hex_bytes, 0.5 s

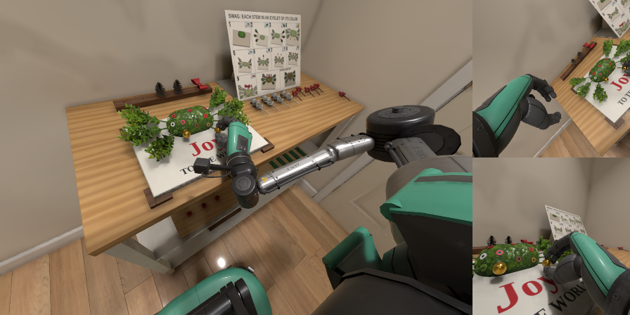R -5 315 363, -44 54 72, 31 -67 68, 11, tips 15 33 124, 24 60 125, 6 59 125, -10 43 56, -22 42 51. L -222 40 159, -4 100 8, 31 9 -94, 30, tips 15 -25 125, 24 -70 125, 7 -70 125, -10 -41 66, -22 -39 60. Base. Head -30 36. Camera 1160, 11 76 64, 99 -14 0

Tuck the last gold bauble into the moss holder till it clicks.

8628168067A17ED82AFFF800800800800800800800800800800800800800800800800800800800800800B00800800800800800800800800800800800800800800800800800800800800
